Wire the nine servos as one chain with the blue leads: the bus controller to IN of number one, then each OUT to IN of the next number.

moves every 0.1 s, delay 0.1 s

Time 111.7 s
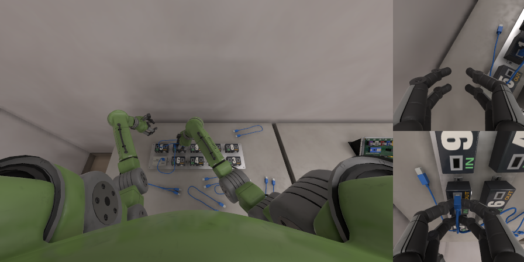C561 R473689330462593501499501400006t518488645i518510645m482505645r482496645e535632262 L427677356531588536547519414027t519521647i518478647m482479647r482521647e439624263 E500560

R501512498500500500500
R501512498
R500510498
hold
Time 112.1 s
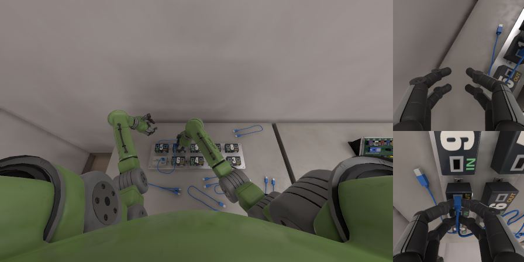C561 R472691330462593502499502400006t518488645i518510645m482505645r482496645e535632263 L427677356531588537547519414027t519521647i518478647m482479647r482521647e439624263 E500560

hold
R501506498
R502503498
R502500498
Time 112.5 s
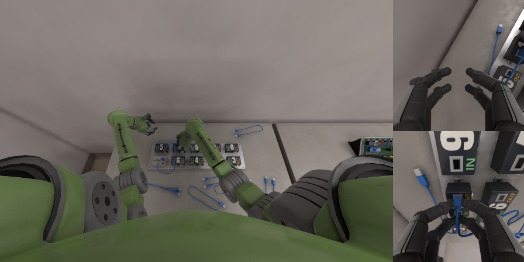C561 R472691330463593502499501400006t518488645i518510645m482505645r482496645e535632263 L427677356531588537547519414027t519521647i518478647m482479647r482521647e439624263 E500560

R501498498
hold
hold
hold
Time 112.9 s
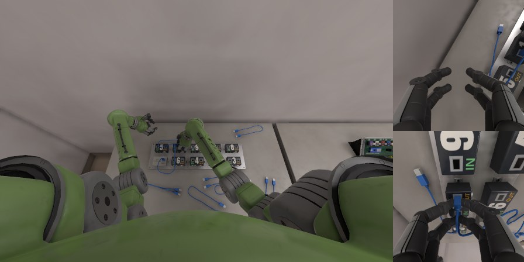C561 R473690329463593501499501400006t519488645i518510645m482505645r482496645e535632261 L427677356531588536547519414027t519521647i518478647m482479647r482521647e439624262 E500560

R501499499
Rt500516493i500477489m500478488r500522488
Rt500499500i500499500m500499500r500501500
Ri500501500m500501500r500499500
Rt500499500m500501500r500499500
Rt500499499i500501499m500501499r500499499
Rt500498499i500502499m500502499r500498499
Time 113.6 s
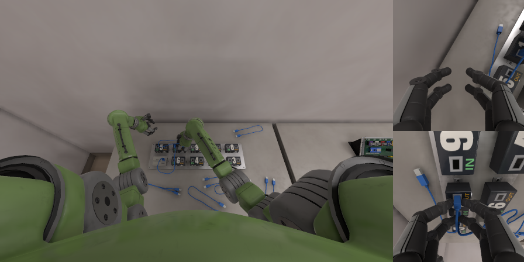C561 R473690329462593501500501400011t519485646i518512646m482508646r482493646e535632262 L427677356531588536547519414027t519521647i518478647m482479647r482521647e439624262 E500560

Rt500492500i500509500m500511500r500489500
Rt500492501i500509501m500512501r500487501
Rt500495501i500507501
Rt500500501
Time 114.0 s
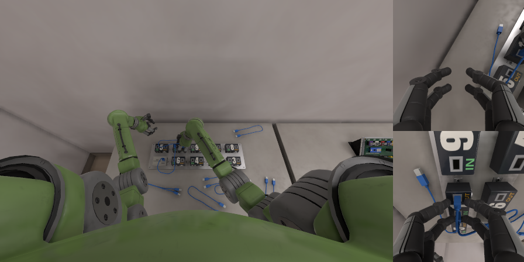C561 R473690329462593501499501400026t519478646i518519646m482517646r482483646e535632262 L427677356531588536547519414027t519521647i518478647m482479647r482521647e439624262 E500560

R500493500t500496500i500506500m500508500r500492500
R498483503t500490500i500511500m500513500r500488500
R498471504t500485500i500516500m500517500r500483500
R502461503t500483500i500518500m500518500r500481500
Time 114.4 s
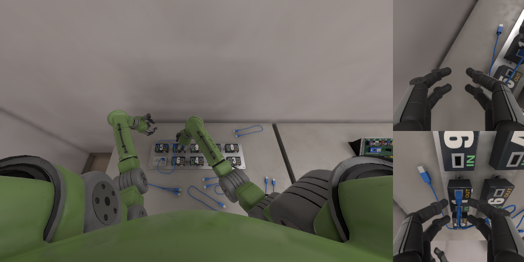C561 R472686330462593501499501400040t519471646i518527647m482527646r482473646e535631262 L427677356531588536547519414027t519521647i518478647m482479647r482521647e439624262 E500560

R506457501t500483500i500518500m500518500r500482500
R508455500t500489500
R508460500
R507469500
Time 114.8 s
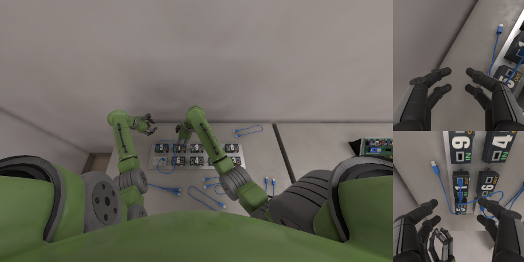C561 R474667331462593502499502400077t519453647i518546647m482546647r482454647e534627264 L427677356531588536547519414027t519521647i518478647m482479647r482521647e439624262 E500560

R505481499
R503491499
hold
hold
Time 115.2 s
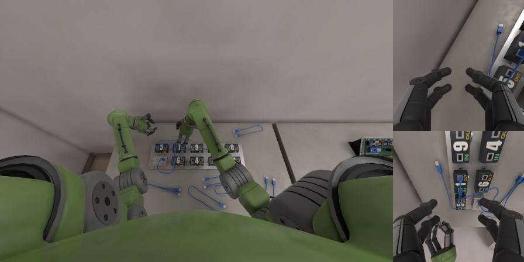C561 R476660331462593501499501400079t519452647i518548647m482548646r482453647e534624265 L427677356531588536547519414027t519521647i518478647m482479647r482521647e439624262 E500560

hold
R513500503
R527499508
R539499513
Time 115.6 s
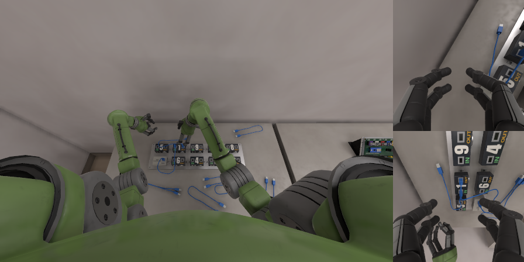C561 R480660332462593501499501400079t519452647i518548647m482548646r482453647e535624265 L427677356531588536547519414027t519521647i518478647m482479647r482521647e439624262 E500560

R547500516
R550500518
R550499518
R550499517
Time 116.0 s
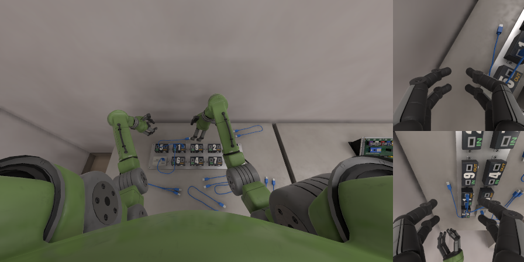C561 R499660339462592501499501400079t519452647i518548647m482548646r482453647e540624266 L427677356531588536547519414027t519521647i518478647m482479647r482521647e439624262 E500560

R550500517
R550500517
R548499516
R539499513
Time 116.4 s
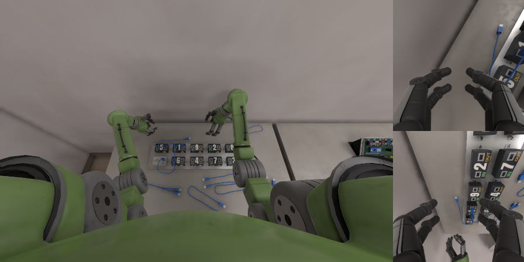C561 R521660347462592501500501400079t519452647i518548647m482548646r482453647e546622271 L427677356531588536547519414027t519521647i518478647m482479647r482521647e439624262 E500560

R527499509
R514499504
R505499500
hold
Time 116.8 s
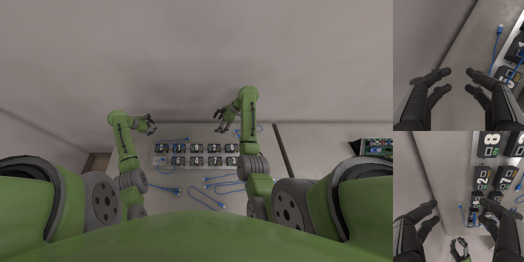C561 R531660350462592501499501400079t519452647i518548647m482548646r482453647e549620275 L427677356531588536547519414027t519521647i518478647m482479647r482521647e439624262 E500560

hold
hold
hold
hold
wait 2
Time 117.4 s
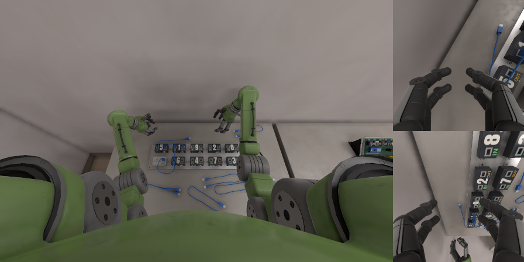C561 R531660351462593501499501400079t519452647i518548647m482548646r482453647e549620275 L427677356531588536547519414027t519521647i518478647m482479647r482521647e439624262 E500560

R499499499
hold
R500499499
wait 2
R498501499498504500500t500506500i500494500m500494500r500506500 L502498500501505501500
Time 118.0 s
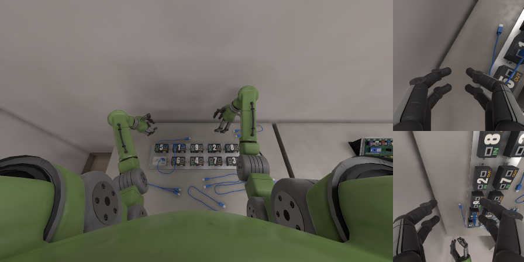C561 R531660351462593501499501400079t519452647i518548647m482548646r482453647e549620275 L427677356531588536547519414027t519521647i518478647m482479647r482521647e439624262 E500560

R494503500496510499500t500512500i500489500m500489500r500511500 L504496501503510502500
R488506502494518498500t500512500i500488500m500488500r500512500 L506494503505518502500
R484508502492524497500t500511500i500488500m500488500r500512500 L508491504506524503500
R483509502491527497500t500511500i500488500m500488500r500512500 L509490505508527503500
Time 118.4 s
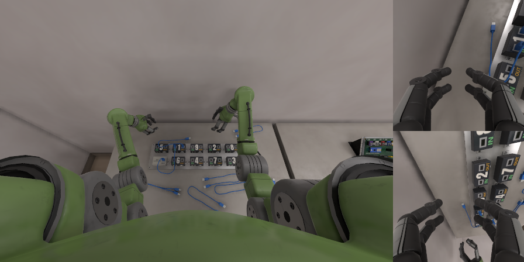C561 R527662351464593501480494402058t519464647i518537647m482538646r482463647e548620275 L429675357536587534528525407027t519521647i518478647m482479647r482521647e438624264 E500560

R484510502491528497500t500512500i500488500m500488500r500512500 L510490505509528503500
R485510502491527497500t500507500i500492500m500492500r500507500 L510491504509528503500
R485510502492527497500t500509498i500487497m500487497r500513497 L511490504510527502500
R485509502492528497500t500502500i500498500m500499500r500502500 L512490504511527501500
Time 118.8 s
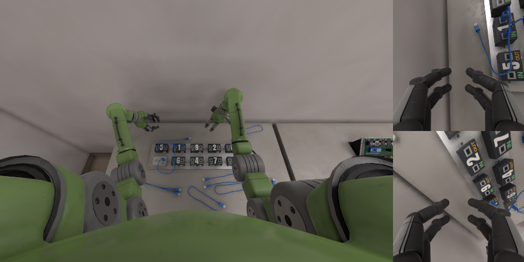C561 R520667353470595502442483420033t519476647i518525647m482525646r482475647e545619275 L434671359545585529487538408027t519521647i518478647m482479647r482521647e436622269 E500560

R486510501493528497500t500503499i500496499m500496499r500504499 L513490504512526501500
R486510500493528497500t500512497i500484495m500484495r500516495 L513489504513526501500
R486510499493528497500t500500501i500500501m500500501r500500501 L513490503513526500500
R487509500494528497500t500503499i500495499m500495499r500505499 L513490503513525500500
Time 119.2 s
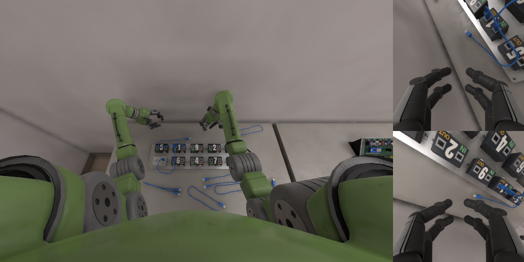C561 R514672354475597502414479454013t519485644i518514644m482514644r482486644e542619276 L440667361554580524453553429027t519521647i518478647m482479647r482521647e435621274 E500560

R487510500494528497500t500493502i500509503m500509503r500491503 L513489503514525500500
R486510499495528497500 L514489502515525499500
R487509498495529497500 L514489502516524499500
R487509497495529498500m500502501 L515489501517524498500
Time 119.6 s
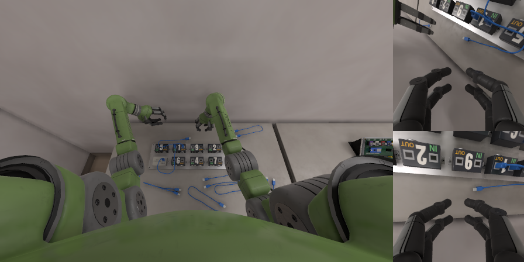C561 R508676354481598503402481496025t519479646i518520646m482520646r482480646e539618277 L446662362563575519433565464027t519521647i518478647m482479647r482521647e434620278 E500560

R487509497496528498500 L515488501517523498500
R487510497496528497500 L514489500517523498500
R487509497497529497500 L513489500517521498500
R487509497497529498500 L511491500514516498500
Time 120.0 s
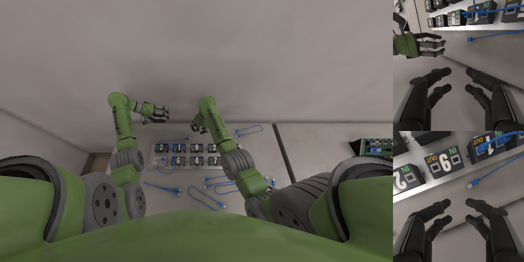C561 R502681353487599503409486539027t519478646i518521646m482521647r482479646e535617278 L452658363571569514430571507027t519521647i518478647m482479647r482522647e434619281 E500560

R487509495497529498500 L508493499510511498500
R487509495498529498500 L504496498505506499500
R486509495499529498500
R486509494499529498500
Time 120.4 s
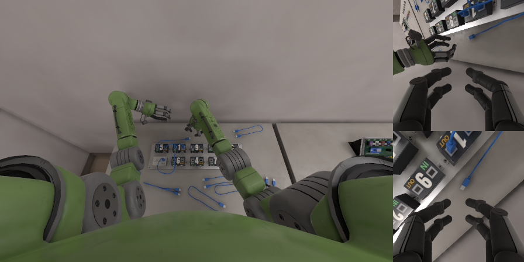C561 R497685352491600504430491571027t519478646i518521646m482521647r482479646e532616278 L455656363574566512434571525027t519521647i518478647m482479647r482522647e434619282 E500560

R487510494499529498500
R487512494499529498500
R489513495499527498500
R493516496500518499500
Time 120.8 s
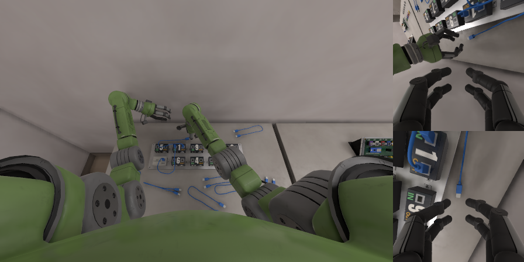C561 R490690350497600505472495596027t519478646i518521646m482521647r482479646e528615279 L455656363574566512434571525027t519521647i518478647m482479647r482522647e434619282 E500560

R497516498501508500500
R500512498
R501506499 L502499499
hold
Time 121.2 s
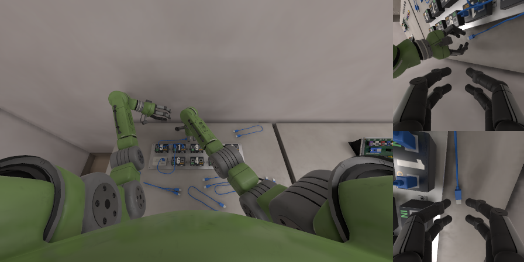C561 R489696349499600505483495598027t519478646i518521646m482521647r482479646e526615280 L455656363574566512434571525027t519521647i518478647m482479647r482522647e434619282 E500560

R501500499 L501499499
hold
hold
R500505501497498499500
R500512502495496498500
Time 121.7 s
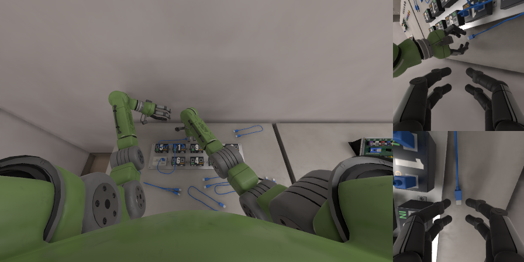C561 R488697350499600505483495598027t519478646i518521646m482521647r482479646e526616280 L455656363574566512434571525027t519521647i518478647m482479647r482522647e434619283 E500560

R500514502496497499500
R501513500
R501509499
R501506498
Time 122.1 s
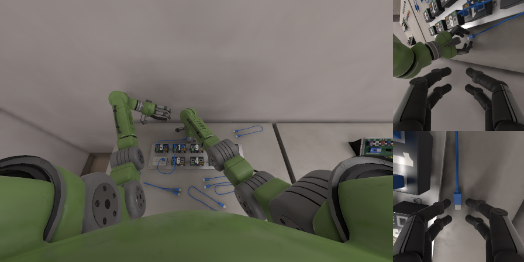C561 R488703350500600499479501598027t519478646i518521646m482521647r482479646e523614286 L455656363574566512434571525027t519521647i518478647m482479647r482522647e434619282 E500560

hold
hold
Rt500502500i500498500m500497500r500502500
R501500499t500505500i500495500m500495500r500505500
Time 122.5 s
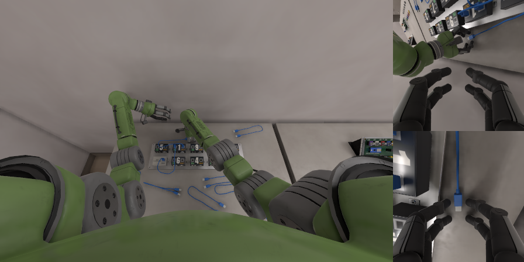C561 R488704350500600500479500598027t519478646i518521646m482521647r482479646e523615286 L455656363574566512434571525027t519521647i518478647m482479647r482522647e434619283 E500560

Rm500495500
Rt500505500i500495500m500495500r500505500
Rt500505500i500495500m500495500r500505500
Rt500505500i500495500m500495500r500505500
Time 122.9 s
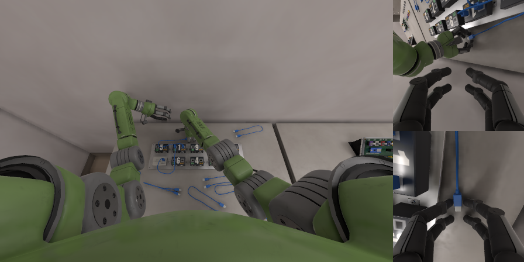C561 R488705350500600500479500598016t519484646i518516646m482516647r482484646e523615286 L455656363574566512434571525027t519521647i518478647m482479647r482522647e434619282 E500560

Rt500505500i500495500m500495500r500505500
Rt500499500i500501500m500495500r500505500
Rm500495500r500505500
Ri500500499m500495500r500505500
